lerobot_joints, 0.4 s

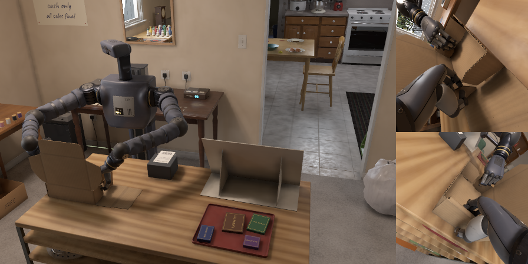R joints 77 39 -78 74 112 -64 -61, 606 -138 29, 9 6 -99, 5 100 7, 37, tips 15 30 124, 21 83 125, 4 82 125, -13 79 122, -28 72 109. L joints 82 31 -85 71 107 -53 -69, 657 87 35, 35 -3 -94, 6 100 -1, 0, tips 18 -38 105, 19 -51 109, 7 -46 62, -10 -43 56, -22 -42 51. Torso joints 649. Base. Camera 1845 808 945, -88 -20 -43, -21 98 -3
{"right_j1.pos": 77.3, "right_j2.pos": 38.7, "right_j3.pos": -78.3, "right_j4.pos": 74.4, "right_j5.pos": 111.5, "right_j6.pos": -63.9, "right_j7.pos": -61.1, "right_grip.pos": 39, "right_thumb_x.pos": 15.4, "right_thumb_y.pos": 30.1, "right_thumb_z.pos": 124.3, "right_index_x.pos": 21.2, "right_index_y.pos": 82.6, "right_index_z.pos": 125.3, "right_middle_x.pos": 3.7, "right_middle_y.pos": 81.7, "right_middle_z.pos": 125.4, "right_ring_x.pos": -12.5, "right_ring_y.pos": 78.8, "right_ring_z.pos": 121.7, "right_little_x.pos": -27.6, "right_little_y.pos": 72.3, "right_little_z.pos": 109.2, "left_j1.pos": 82.3, "left_j2.pos": 31.0, "left_j3.pos": -85.4, "left_j4.pos": 71.0, "left_j5.pos": 107.3, "left_j6.pos": -52.9, "left_j7.pos": -68.6, "left_grip.pos": 0, "left_thumb_x.pos": 18.3, "left_thumb_y.pos": -37.8, "left_thumb_z.pos": 105.4, "left_index_x.pos": 19.3, "left_index_y.pos": -51.5, "left_index_z.pos": 108.5, "left_middle_x.pos": 6.6, "left_middle_y.pos": -45.7, "left_middle_z.pos": 62.0, "left_ring_x.pos": -10.5, "left_ring_y.pos": -42.7, "left_ring_z.pos": 55.8, "left_little_x.pos": -22.2, "left_little_y.pos": -42.4, "left_little_z.pos": 50.9, "t1.pos": 649.5, "forward.pos": 0.0, "left.pos": 0.0, "turn_left.pos": 0.0}

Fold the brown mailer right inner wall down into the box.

{"right_j1.pos": 76.5, "right_j2.pos": 38.3, "right_j3.pos": -78.5, "right_j4.pos": 73.0, "right_j5.pos": 111.4, "right_j6.pos": -64.3, "right_j7.pos": -61.9, "right_grip.pos": 34, "right_thumb_x.pos": 14.9, "right_thumb_y.pos": 34.7, "right_thumb_z.pos": 124.3, "right_index_x.pos": 21.2, "right_index_y.pos": 82.9, "right_index_z.pos": 125.2, "right_middle_x.pos": 4.1, "right_middle_y.pos": 82.3, "right_middle_z.pos": 125.3, "right_ring_x.pos": -12.7, "right_ring_y.pos": 78.5, "right_ring_z.pos": 121.7, "right_little_x.pos": -28.0, "right_little_y.pos": 71.8, "right_little_z.pos": 109.1, "left_j1.pos": 81.6, "left_j2.pos": 30.3, "left_j3.pos": -85.7, "left_j4.pos": 69.8, "left_j5.pos": 107.3, "left_j6.pos": -52.9, "left_j7.pos": -69.0, "left_grip.pos": 0, "left_thumb_x.pos": 20.4, "left_thumb_y.pos": -55.9, "left_thumb_z.pos": 94.8, "left_index_x.pos": 23.0, "left_index_y.pos": -33.5, "left_index_z.pos": 94.6, "left_middle_x.pos": 6.7, "left_middle_y.pos": -44.6, "left_middle_z.pos": 62.7, "left_ring_x.pos": -10.7, "left_ring_y.pos": -43.0, "left_ring_z.pos": 55.5, "left_little_x.pos": -21.8, "left_little_y.pos": -42.3, "left_little_z.pos": 50.9, "t1.pos": 648.6, "forward.pos": 0.0, "left.pos": 0.0, "turn_left.pos": 0.0}
